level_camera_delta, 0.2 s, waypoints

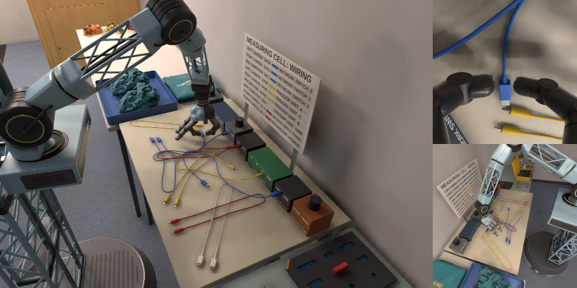R -56 886 1200, 0 100 -1, -99 0 -13, 20, tips 0 -24 158, 30 124 157, 0 20 160, -30 122 160. Base. Camera 909, 1 62 79, 100 -1 0

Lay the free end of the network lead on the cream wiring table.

R500512501501491500495t500503500m500498500r500503497
